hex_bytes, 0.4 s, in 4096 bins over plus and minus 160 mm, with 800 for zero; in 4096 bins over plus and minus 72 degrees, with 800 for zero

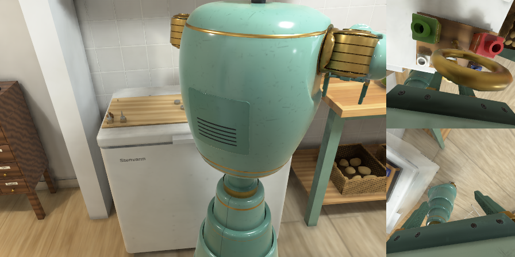R 518 474 953, 0 100 0, 81 0 -58, 110. L 309 565 1185, 0 100 -1, 100 0 7, 33. Base. Camera 673, -2 52 85, 100 4 0

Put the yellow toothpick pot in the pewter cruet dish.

80080080080080080000080880082F800800800FF0800800800
